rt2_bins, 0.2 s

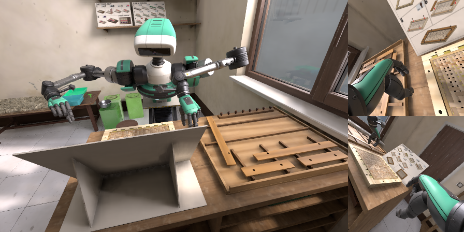R 419 -434 113, 36 32 -88, 66 58 48, 50, tips 15 2 124, 15 91 125, 6 44 74, -9 40 66, -21 40 59. L 509 115 80, 0 -1 -100, -92 -40 0, 42, tips 15 -18 124, 24 -75 125, 6 -76 125, -10 -40 66, -21 -39 60. Base. Camera 1102 19 476, -87 5 -49, 9 100 -4

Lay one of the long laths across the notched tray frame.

0 128 128 128 128 128 128 122 128 128 128 128 128 128 128 128 128 128 128 128 128 128 128 122 149 128 127 126 156 143 128 128 128 128 128 128 128 128 128 128 128 128 128 128 128 128 128 128
